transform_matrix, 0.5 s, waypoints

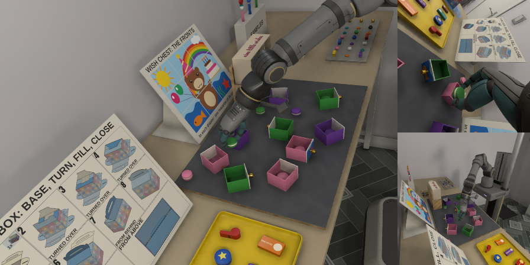R 601 316 99, 23 -18 -96, 59 80 -1, 15, tips 13 20 105, 13 58 105, 5 37 54. Base. Camera 311 948 677, 41 -68 -61, -91 -38 -19
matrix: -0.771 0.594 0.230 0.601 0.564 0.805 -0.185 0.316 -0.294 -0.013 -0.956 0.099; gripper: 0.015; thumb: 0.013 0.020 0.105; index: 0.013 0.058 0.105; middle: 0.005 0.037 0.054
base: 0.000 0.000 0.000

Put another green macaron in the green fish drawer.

matrix: -0.907 0.331 0.259 0.576 0.317 0.944 -0.095 0.381 -0.276 -0.004 -0.961 0.086; gripper: 0.000; thumb: 0.013 0.028 0.103; index: 0.014 0.050 0.103
